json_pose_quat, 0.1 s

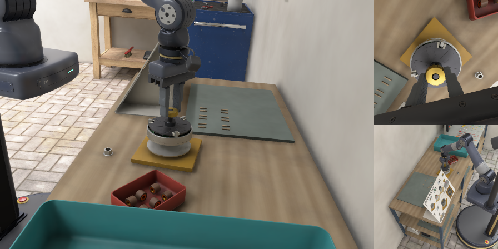R 570 -90 122, 0 0 -100, -42 -91 0, 33. Base. Camera 796 -797 445, -22 87 -44, 96 28 7
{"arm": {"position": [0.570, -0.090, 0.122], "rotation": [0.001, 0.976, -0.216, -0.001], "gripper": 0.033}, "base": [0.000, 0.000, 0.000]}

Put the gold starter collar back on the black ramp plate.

{"arm": {"position": [0.570, -0.090, 0.114], "gripper": 0.000}}
